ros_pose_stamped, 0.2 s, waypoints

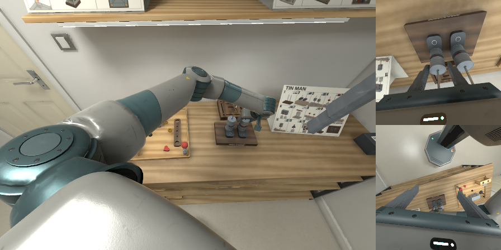R 409 -109 1360, -4 19 -98, -26 95 20, 128. L 784 114 912, 39 26 -88, -56 83 0, 60. Base. Head 36 51. Camera 118 44 1583, 50 37 -78, 59 -81 0
right_pose: {position: {x: 0.4095, y: -0.1086, z: 1.3601}, orientation: {x: 0.132, y: -0.986, z: -0.099, w: 0.005}}
right_gripper: {position: 0.1280}
left_pose: {position: {x: 0.7844, y: 0.1143, z: 0.9121}, orientation: {x: -0.287, y: 0.927, z: 0.070, w: 0.230}}
left_gripper: {position: 0.0598}
base: {forward: 0.0000, left: 0.0000, turn_left: 0.000}
head: {pan: 0.634, tilt: 0.888}

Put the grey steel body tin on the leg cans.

right_pose: {position: {x: 0.4096, y: -0.1083, z: 1.3601}, orientation: {x: 0.132, y: -0.986, z: -0.098, w: 0.005}}
left_pose: {position: {x: 0.7703, y: 0.1042, z: 0.9128}, orientation: {x: -0.287, y: 0.927, z: 0.071, w: 0.230}}
base: {forward: 0.0000, left: -0.0001, turn_left: 0.000}
